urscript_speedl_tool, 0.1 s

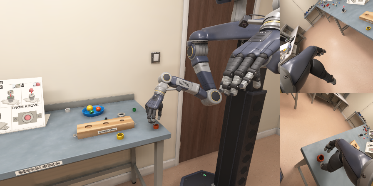R 81 389 779, 0 100 0, -60 0 -80, 47, tips 15 16 124, 24 77 125, 6 77 125, -10 41 66, -21 39 60. L 261 106 394, 0 100 0, 93 0 36, 96, tips 15 12 123, 21 -106 124, 4 -106 125, -13 -107 122, -28 -104 102. Base. Camera 439, -1 29 96, 100 2 0

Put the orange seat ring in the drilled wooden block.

speedl(in_tool([-0.001, -0.005, 0.007, 0.00, 0.00, 0.00]), a=5) # right
rq_move(131) # right
set_thumb([0.000, 0.000, 0.000]) # right
set_index([0.000, 0.000, 0.000]) # right
set_middle([0.000, 0.000, 0.000]) # right
set_ring([0.000, 0.000, 0.000]) # right
set_little([0.000, 0.000, 0.000]) # right
speedl(in_tool([0.000, 0.000, 0.000, 0.00, 0.00, 0.00]), a=5) # left
rq_move(0) # left
set_thumb([0.000, 0.000, 0.000]) # left
set_index([0.000, 0.000, 0.000]) # left
set_middle([0.000, 0.000, 0.000]) # left
set_ring([0.000, 0.000, 0.000]) # left
set_little([0.000, 0.000, 0.000]) # left
set_base([0.000, 0.000, 0.00])
